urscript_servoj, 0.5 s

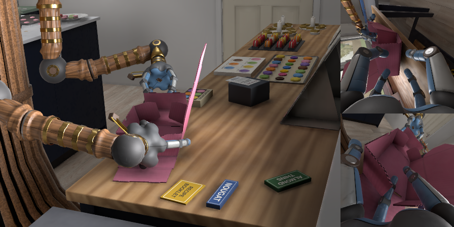R joints 44 33 -57 60 97 -97 -12, 634 -132 838, -23 92 -32, 97 25 0, 195, tips 0 -123 173, 32 6 190, 0 107 180, -12 1 184. L joints 69 -13 -37 112 56 -103 -43, 532 174 857, 37 -80 -48, -75 5 -66, 70, tips 0 45 179, 45 0 179, 0 -45 178, -44 0 179. Torso joints 418. Base. Camera 1238 -1339 1411, -38 86 -34, 92 39 -5
servoj([0.7595, 0.5818, -0.9967, 1.0460, 1.6998, -1.6880, -0.2132]) # right
rq_move(0) # right
set_thumb([0.000, -0.123, 0.173]) # right
set_index([0.032, 0.006, 0.190]) # right
set_middle([0.000, 0.107, 0.180]) # right
set_ring([-0.012, 0.001, 0.184]) # right
servoj([1.2010, -0.2192, -0.6415, 1.9476, 0.9689, -1.8028, -0.7526]) # left
rq_move(163) # left
set_thumb([0.000, 0.045, 0.179]) # left
set_index([0.045, 0.000, 0.179]) # left
set_middle([0.000, -0.045, 0.178]) # left
set_ring([-0.044, 0.000, 0.179]) # left
set_torso([0.418])
set_base([0.000, 0.000, 0.0000])

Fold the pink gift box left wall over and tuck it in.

servoj([0.7445, 0.5806, -0.9894, 1.0122, 1.7210, -1.6944, -0.2346]) # right
set_thumb([0.000, -0.124, 0.173]) # right
set_middle([-0.001, 0.104, 0.181]) # right
set_ring([-0.020, 0.001, 0.187]) # right
servoj([1.2064, -0.2944, -0.6155, 1.9620, 0.9572, -1.7365, -0.7637]) # left
set_thumb([0.000, 0.046, 0.179]) # left
set_middle([0.000, -0.045, 0.179]) # left
set_ring([-0.044, -0.001, 0.179]) # left
set_base([0.000, 0.000, -0.0001])
